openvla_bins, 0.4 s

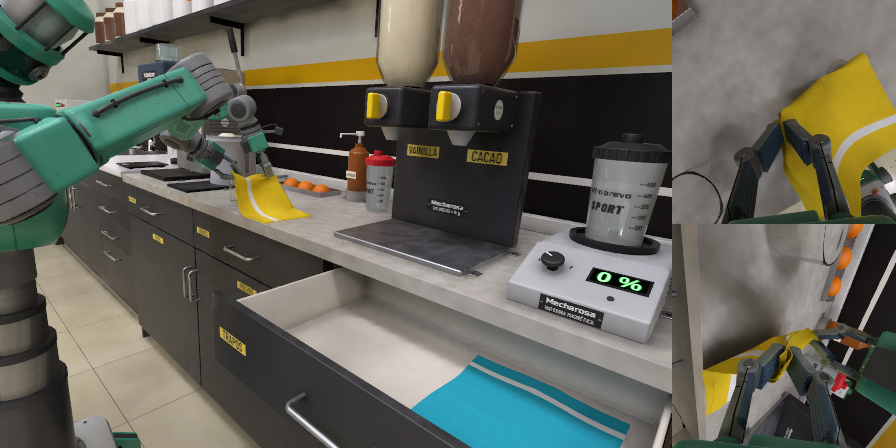R -306 -150 1231, 55 44 71, 45 -87 19, 3. L -218 -164 1303, 31 87 38, 41 24 -88, 3. Base. Camera 1188, 4 -97 -25

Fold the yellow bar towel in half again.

135 63 122 119 126 136 0 135 67 123 130 131 123 0 128 128 128
